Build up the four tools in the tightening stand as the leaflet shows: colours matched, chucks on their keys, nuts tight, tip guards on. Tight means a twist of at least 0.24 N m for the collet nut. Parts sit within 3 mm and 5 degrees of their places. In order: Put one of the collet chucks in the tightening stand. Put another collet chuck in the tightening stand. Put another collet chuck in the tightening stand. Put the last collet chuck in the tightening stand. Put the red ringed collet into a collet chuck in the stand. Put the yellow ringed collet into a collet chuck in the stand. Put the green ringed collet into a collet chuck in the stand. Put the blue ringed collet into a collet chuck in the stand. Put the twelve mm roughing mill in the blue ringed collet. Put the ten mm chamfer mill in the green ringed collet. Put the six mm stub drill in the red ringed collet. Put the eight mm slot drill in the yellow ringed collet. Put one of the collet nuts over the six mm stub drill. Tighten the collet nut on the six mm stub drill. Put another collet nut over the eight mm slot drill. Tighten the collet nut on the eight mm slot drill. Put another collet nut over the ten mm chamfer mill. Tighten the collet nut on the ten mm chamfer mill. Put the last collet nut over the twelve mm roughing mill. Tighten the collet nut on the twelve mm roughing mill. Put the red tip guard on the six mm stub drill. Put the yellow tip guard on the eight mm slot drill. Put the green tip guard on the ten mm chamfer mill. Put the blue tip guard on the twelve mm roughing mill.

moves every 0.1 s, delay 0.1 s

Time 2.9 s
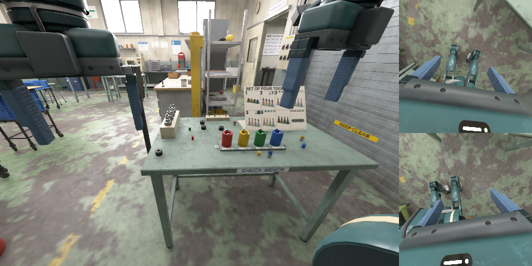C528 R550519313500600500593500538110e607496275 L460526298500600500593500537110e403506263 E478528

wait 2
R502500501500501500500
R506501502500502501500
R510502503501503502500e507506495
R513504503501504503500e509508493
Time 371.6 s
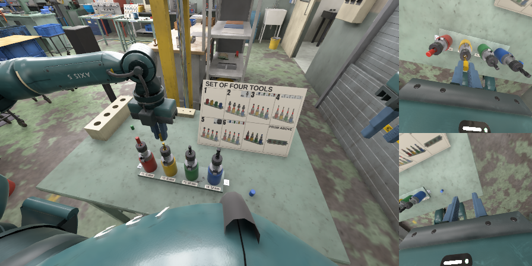C546 R598559303500600499595500469031e632526240 L470582324500600499598500480012e397533307 E512546

L499506500
L499506500
L500506500
L501505500
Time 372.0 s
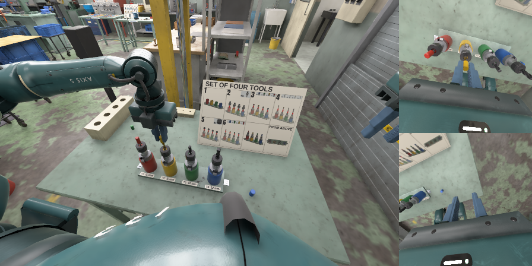C546 R598559303500600500595500469031e632526240 L470585324500600499598500480012e397534307 E512546

L501505499
L500506499
L500506500
L500506500
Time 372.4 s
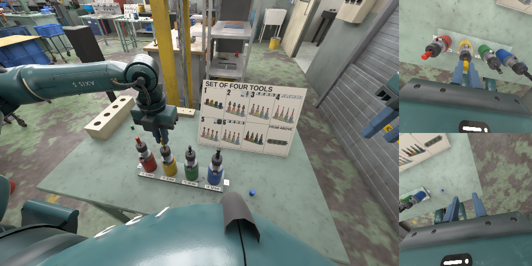C546 R598559303500600500595500469031e632526240 L470588324500600499598500480012e397535307 E512546

L500505500
L500505500
L500506500
L500506499
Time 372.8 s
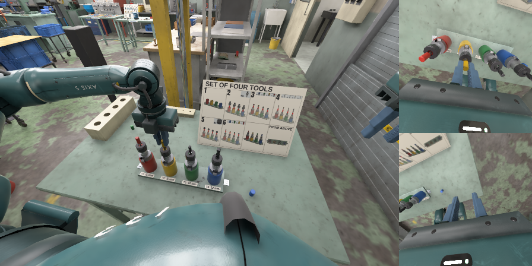C546 R598559303500600500595500469031e632526240 L470590324500600499598500480012e397536307 E512546

L500506500
L500505501
hold
hold
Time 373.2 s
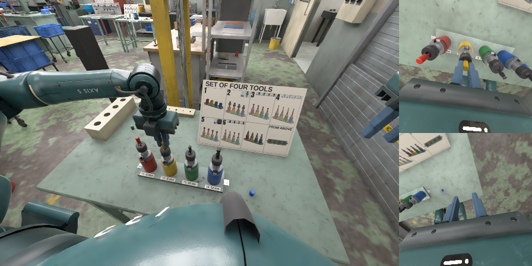C546 R598559303500600499595500469031e632526240 L470591324500600499598500480012e397537307 E512546

L500500500
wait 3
L500500500500500500514
L500500500500500500511
hold
hold
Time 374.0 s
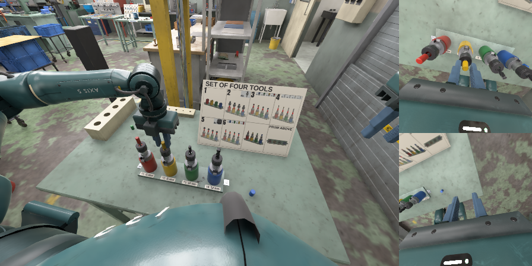C546 R598559303500600500595500469031e632526240 L470591324500600499598500480023e397537307 E512546

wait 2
L499493500
L497485502500500501510
L491480510500497500500
L482482519501494500500
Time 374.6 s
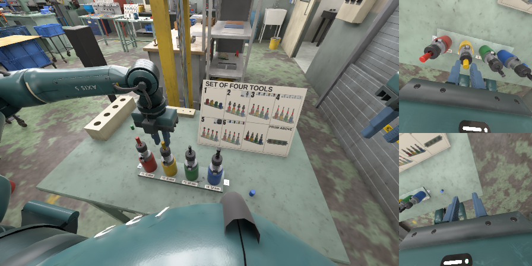C546 R598559303500600500595500469031e632526240 L469587325499600499598500480030e396535307 E512546

L472496530502491500500
L466511537502490500500
L463518540502489500500
L462518540503489500500
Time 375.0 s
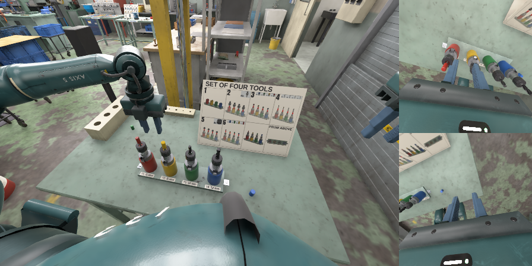C546 R598559303500600500595500469031e632526240 L457587338500600501600500493033e390537301 E512546

L462518540503489500500
L462518540503490500500
L462518540503490501500e497502498
L463518540503489501500
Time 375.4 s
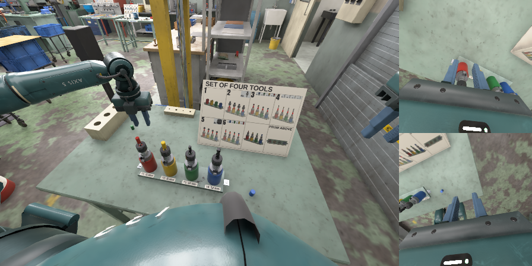C546 R598559303500600500595500469031e632526240 L438596357499600505599500511033e388539299 E512546

L462517541504489501500
L460519540503489501500
L461520539503490501500
L463522537503490501500
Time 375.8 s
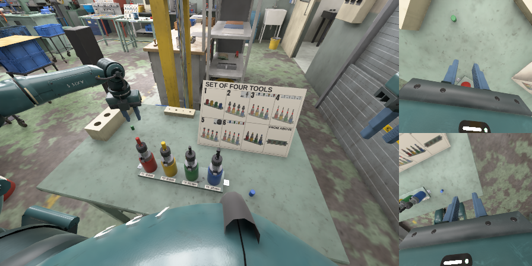C546 R598559303500600500595500469031e632526240 L423603372497600508597501525033e391542302 E512546

L466525534503490501500
L471528531503490501500
L479530525503491501500
L486529517503493501500
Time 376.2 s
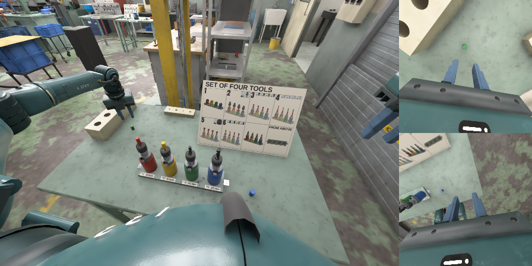C546 R598559303500600500595500469031e632526240 L409614385495599511592500539033e398547308 E512546

L493525510502495501500
L497520506502496501500
L499514503501497501500
L499510500
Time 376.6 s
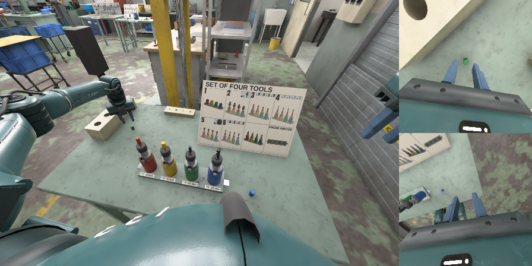C546 R598559303500600500595500469031e632526240 L406624389493599513589500546033e402552310 E512546

hold
L501502500501500500500
hold
L500500500
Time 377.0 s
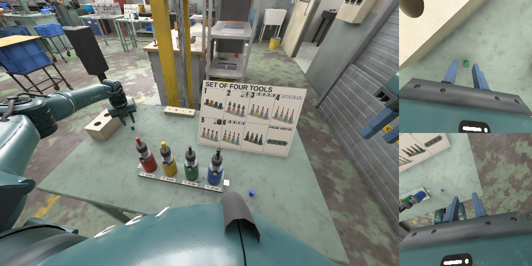C546 R598559303500600500595500469031e632526240 L406626389493599513588500547033e402552310 E512546

hold
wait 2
Re499504501 L502507500e501507501
L503513500
L502516500
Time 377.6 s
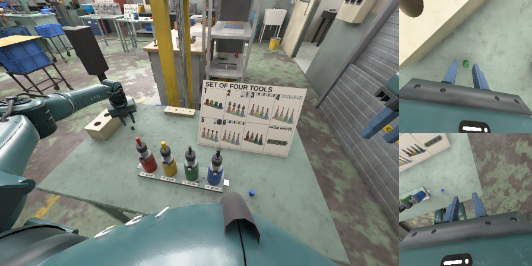C546 R598558303500600500595500469031e632525240 L407627389493599513588500547033e402553310 E512546

L501514500
L500512500
L499508500
hold
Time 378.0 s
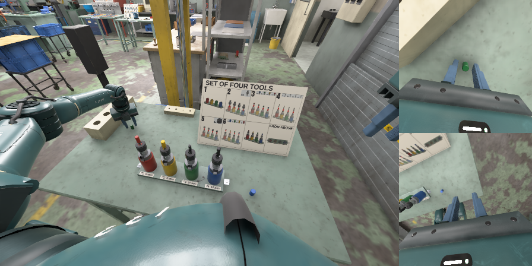C546 R598557303500600500595500469031e632525240 L407631389493599513588500547033e404555311 E512546

L500501500
L500500500500500500474
hold
hold
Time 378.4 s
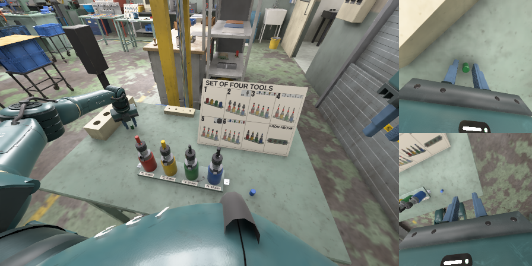C546 R598558303500600500595500469031e632525240 L407632389493599513588500547024e404555311 E512546

hold
hold
hold
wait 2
L501491500
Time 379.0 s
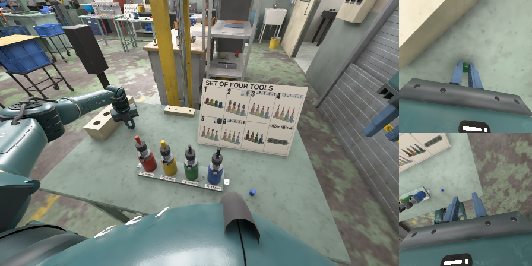C546 R598558303500600499595500469031e632525240 L407632389493599513588501547014e404555310 E512546

L503482498
L510475492
L518472485
L527472477
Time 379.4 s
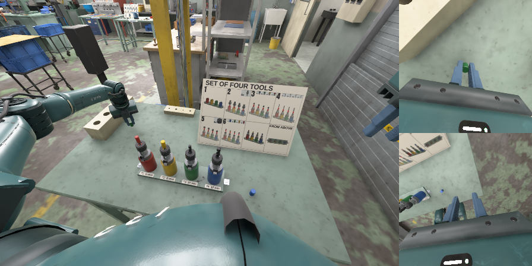C546 R598558303500600499595500469031e632525240 L411622386492599513588500547014e398550308 E512546

L533473472
L536475469
L537476468
L539477468
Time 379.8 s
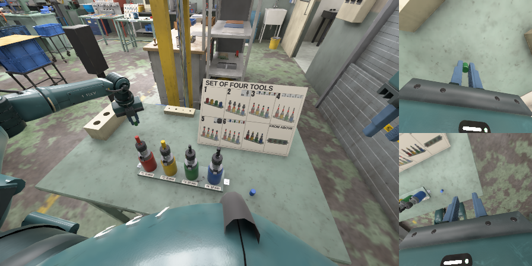C546 R598558303500600499595500469031e632525240 L426611373492599514588501547014e392545302 E512546

L541477469
L541477469
L539476468
L539476468
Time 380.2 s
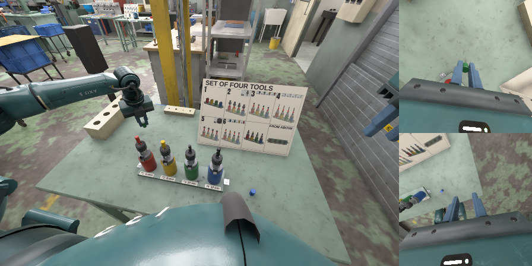C546 R598558303500600499595500469031e632525240 L442601360492599514588500547014e391542302 E512546

L539476469e509489509
L539476469
L539475469
L539475469
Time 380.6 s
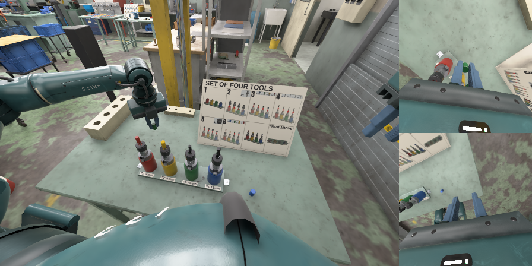C546 R598558303500600499595500469031e632526240 L459591346492599514588500547014e396538307 E512546

L538475469
L539475468
L539477468
L537479469e531485516
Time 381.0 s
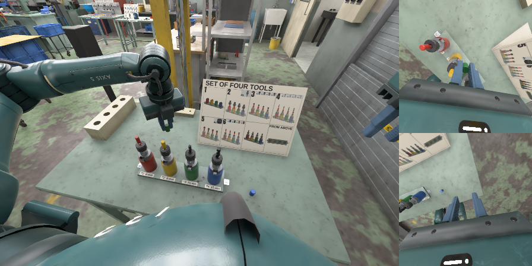C546 R598558303500600499595500469031e632526240 L476580333492599513588500547014e407534314 E512546

L534481472e530484513
L530486476
L524492480
L516500486
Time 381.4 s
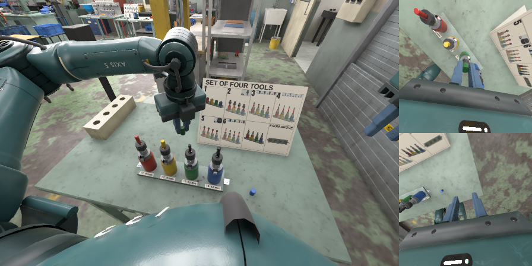C546 R598557303500600500595500469031e632525240 L489573322492599513588501547014e419528319 E512546

L509509492
L504511497
L501508499
hold
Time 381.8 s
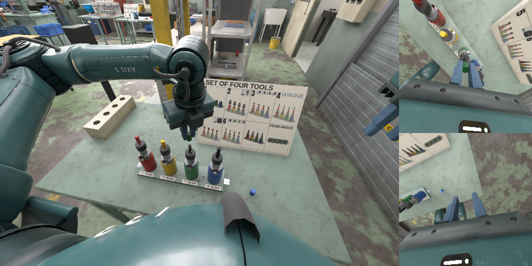C546 R598557303500600500595500469031e632525240 L491577320492599513588501547014e421529320 E512546

L500501500
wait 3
L500501500
L500503500499499499500
L500504500
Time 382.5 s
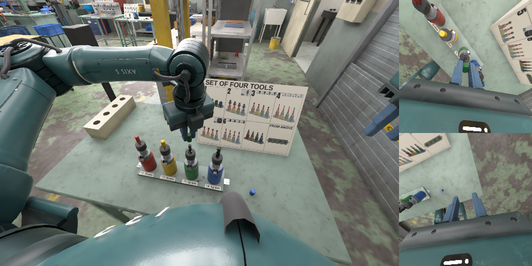C546 R598557303500600499595500469031e632525240 L491577320493599513588500547014e421530320 E512546

L500505499499500499500
L500506499
L500506500
L500505500
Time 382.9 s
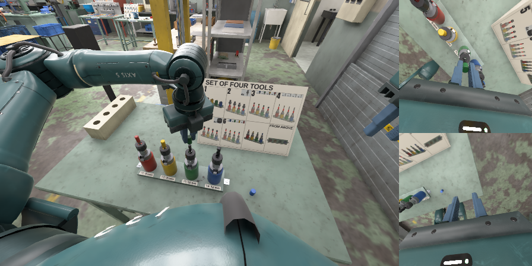C546 R598557303500600500595500469031e632525240 L491580320494599512588500547014e420531320 E512546

L500505499
L500505500
L499504501
L500504501
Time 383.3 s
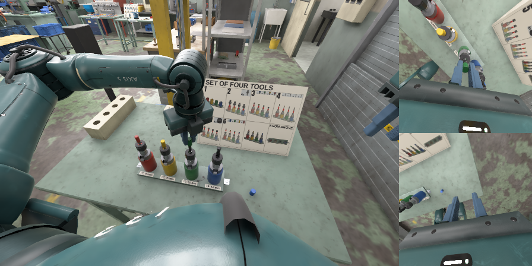C546 R598557303500600500595500469031e632525240 L491582320494599512588500547014e420532320 E512546

L501505500
L501506500
L500506500
L500506500
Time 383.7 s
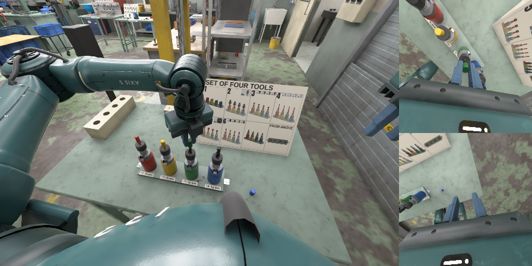C546 R598557303500600500595500469031e632525240 L491584320494599512588500547014e420534320 E512546

L500506500
L500506500
L500506500
L500505500
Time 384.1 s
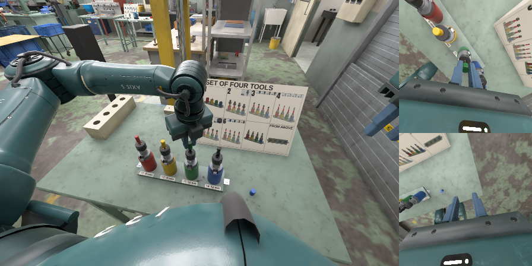C546 R598557303500600500595500469031e632525240 L491587320494599512588500547014e420535320 E512546

L501504500
hold
hold
L500500500
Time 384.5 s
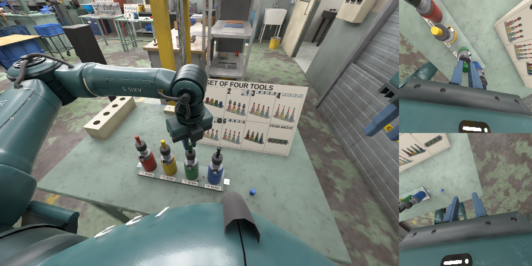C546 R598557303500600500595500469031e632525240 L491588320494599512588500547014e421535320 E512546

hold
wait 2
L500500500500500500514
L500500500500500500511
hold
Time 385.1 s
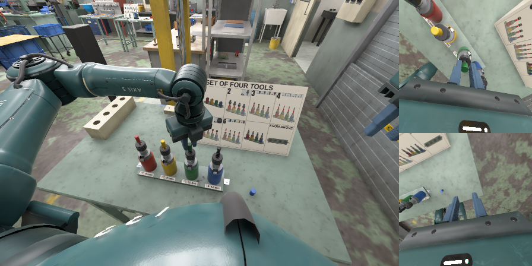C546 R598557303500600499595500469031e632525240 L491588320494599512588500547025e420535320 E512546

hold
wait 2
R495507499500500500505 L500493500
R489516499 L498484501
R482525499500501500500 L493475503499500500500
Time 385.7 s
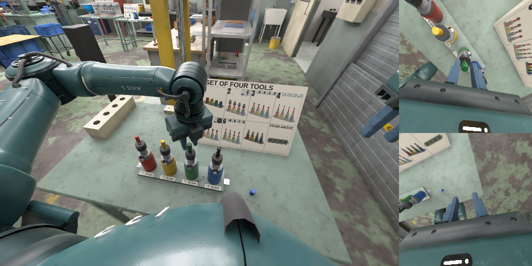C546 R595562302500600499595500469036e632526240 L491583320494599512588500547025e420534320 E512546

R477532500 L485470505498500499500
R473538500 L472472508498500499500
R469542500500501500500 L459477510498500499500
R467544499 L453481512497500498500
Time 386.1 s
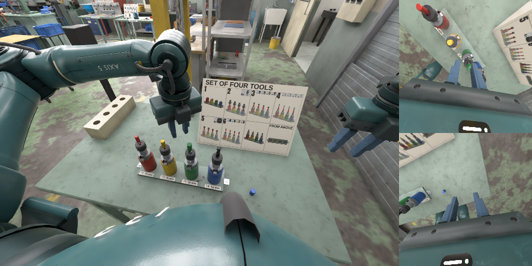C546 R584576302500600499595499467036e631530245 L480573323495599509588500547025e409530314 E512546

R467543499501501501500e494507519 L452483513497500499500
R468543498501501501500 L452484514497500499500
R469543498 L452484514497500499500
R468544498500501500500 L453485514497500499500
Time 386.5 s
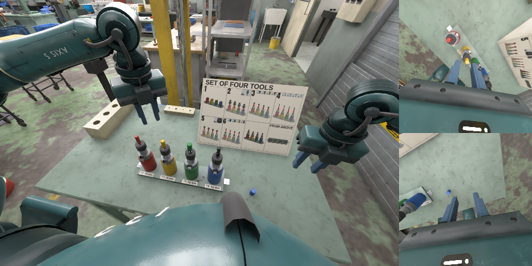C546 R570595302500600500594500466036e628534254 L459566329498600504588500547025e392531303 E512546

R467543498 L457486512498500499500e477499476
R468540498500501501500 L464489510498500500500
R470537498500501501500 L470490508498500500500
R475533499 L477492506
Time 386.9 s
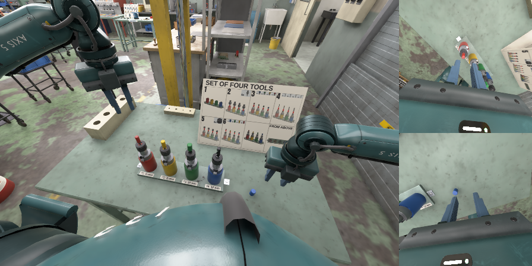C546 R555615301500600499594500465036e622542267 L442560333500600501588500547025e384532294 E512546

R480527500501501500500 L484494505499499500500
R485521500 L489495503
R489516500 L493496502500500500500
R492511500
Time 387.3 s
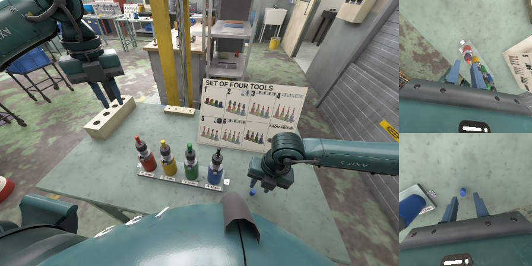C546 R550623301500600500593500464036e616548273 L437558335500600500588500547025e383532292 E512546

R495507500
hold
hold
hold
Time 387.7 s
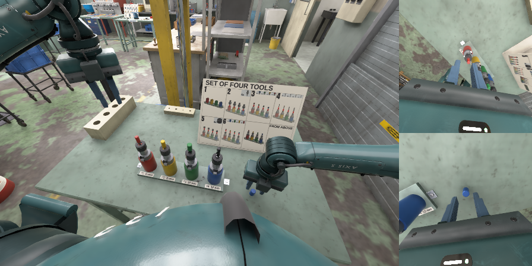C546 R548624301500600500593500464036e615549274 L437558335500600500588500547025e383532292 E512546

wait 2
R501507502e499500502
R501514503 Le500498499
R501517502
R501515500
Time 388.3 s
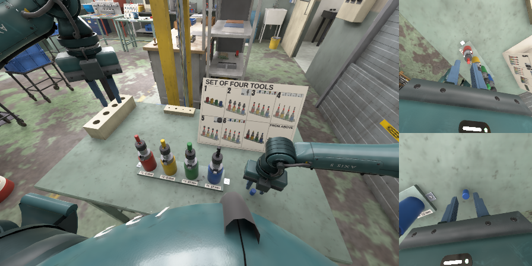C546 R549628301500600500593500464036e615549274 L437558335500600500588500547025e383530292 E512546

R500512499
R499508500
R500504500
hold
